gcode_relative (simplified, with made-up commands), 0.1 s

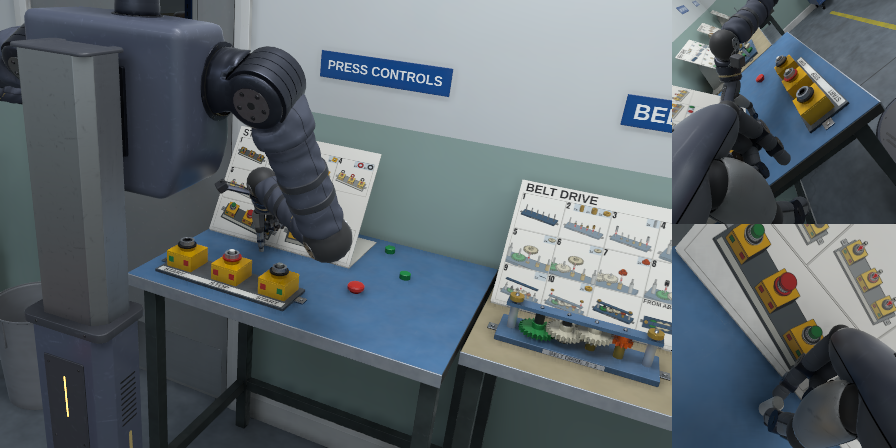R 498 -21 32, 0 0 -100, 97 26 0, 1, tips 15 35 125, 16 58 126, 6 44 67, -10 40 59, -21 40 53. L 398 359 171, -5 -26 -97, 16 95 -26, 19, tips 15 -23 125, 15 -70 125, 6 -43 74, -10 -41 66, -22 -39 59. Camera -843 -676 700, 88 30 -38, 36 -93 8

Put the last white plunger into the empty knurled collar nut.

T1 G91 G1 X-0.5 Y0.0 Z4.6 A0.0 B0.0 C0.0 S0.4
T2 G91 G1 X0.0 Y0.0 Z0.0 A0.0 B0.0 C0.0 S19.2
